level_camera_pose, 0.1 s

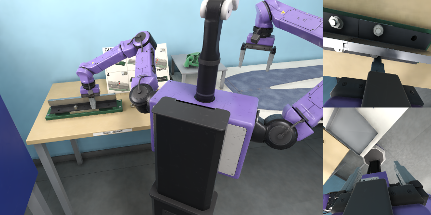R 374 359 833, 0 100 0, 91 0 -42, 94. L -384 668 1009, 0 100 0, 98 0 18, 0. Base. Camera 1527, -1 56 83, 100 1 0
R593590458500600500591500458094 L404667502500600500598500518000 B500500500

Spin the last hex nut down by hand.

L399667502500600500598500518000
